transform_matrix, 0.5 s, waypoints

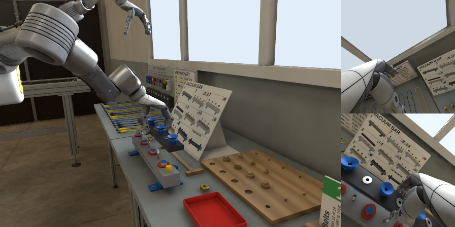R 532 -418 123, 0 0 -100, 98 -20 0, 46, tips 13 19 134, 25 81 135, 7 82 136, -11 82 131. L 674 -30 506, 0 0 -100, -100 0 0, 104, tips 9 10 133, 25 -112 135, 6 -113 135, -11 -113 131. Camera 85 -1242 415, 51 82 -24, 84 -54 -5
right matrix: 0.203 0.979 0.004 0.532 0.979 -0.203 0.004 -0.418 0.005 0.003 -1.000 0.123; gripper: 0.046; thumb: 0.013 0.019 0.134; index: 0.025 0.081 0.135; middle: 0.007 0.082 0.136; ring: -0.011 0.082 0.131
left matrix: 0.000 -1.000 -0.003 0.674 -1.000 0.000 0.002 -0.030 -0.002 0.003 -1.000 0.506; gripper: 0.104; thumb: 0.009 0.010 0.133; index: 0.025 -0.112 0.135; middle: 0.006 -0.113 0.135; ring: -0.011 -0.113 0.131

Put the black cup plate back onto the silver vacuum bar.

right matrix: 0.202 0.979 0.000 0.501 0.979 -0.202 0.005 -0.412 0.005 -0.001 -1.000 0.123; gripper: 0.031; thumb: 0.016 0.061 0.120; index: 0.023 0.057 0.129; middle: 0.006 0.068 0.132; ring: -0.011 0.075 0.130
left matrix: 0.000 -1.000 -0.002 0.674 -1.000 0.000 0.002 -0.030 -0.002 0.002 -1.000 0.506
